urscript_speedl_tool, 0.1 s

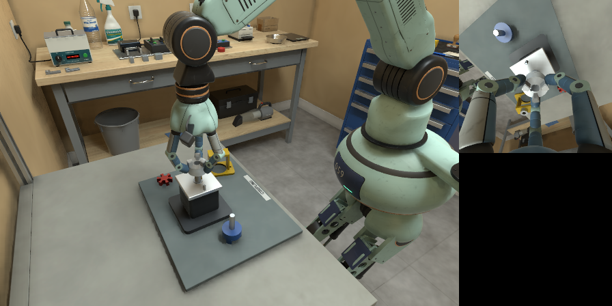R -64 348 469, 0 100 0, -86 0 51, 35, tips 0 -26 146, 23 13 146, -21 12 145. Base. Camera 497, 1 56 83, 100 -2 0

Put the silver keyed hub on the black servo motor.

speedl(in_tool([0.000, 0.001, 0.022, 0.00, 0.00, 0.00]), a=5)
rq_move(219)
set_thumb([0.000, 0.000, 0.000])
set_index([0.000, 0.000, 0.000])
set_middle([0.000, 0.000, 0.000])
set_base([0.000, 0.000, 0.00])
